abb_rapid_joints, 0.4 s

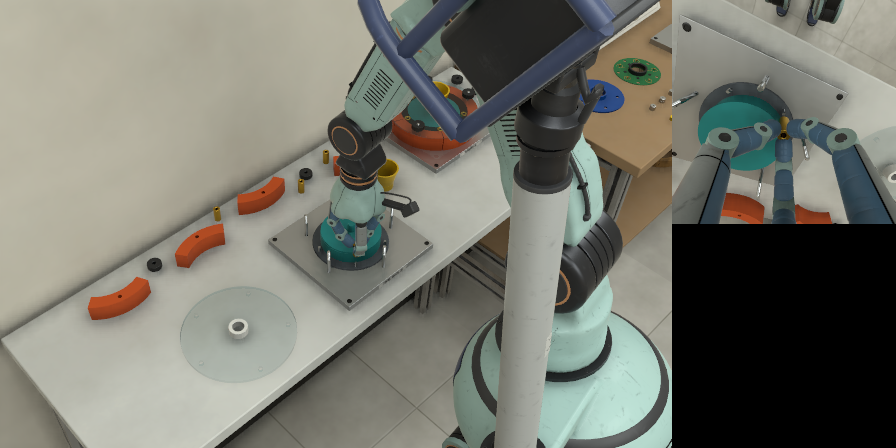R joints 2 14 135 0 24 -77, 324 -12 918, -1 0 -100, 26 96 0, 8, tips 0 -12 146, 10 6 146, -10 6 147. Torso joints 288. Base. Camera -211 755 1932, 42 -55 -72, -79 -61 1
MoveAbsJ [1.8,14.2,134.6,0.2,24.4,-76.7], vmax, fine, tool0;
g_MoveTo 7.8;
Set_thumb [0.0,-11.9,146.3];
Set_index [10.5,5.7,146.1];
Set_middle [-10.4,5.7,146.5];
Set_torso [287.7];
Set_base [0.0,0.0,0.0];

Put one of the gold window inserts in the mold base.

MoveAbsJ [1.8,15.7,134.4,0.2,23.1,-76.7], vmax, fine, tool0;
g_MoveTo 0.0;
Set_thumb [0.0,-5.9,143.4];
Set_index [3.5,3.4,143.1];
Set_middle [-1.5,-1.2,140.8];
Set_base [0.0,-0.1,0.0];
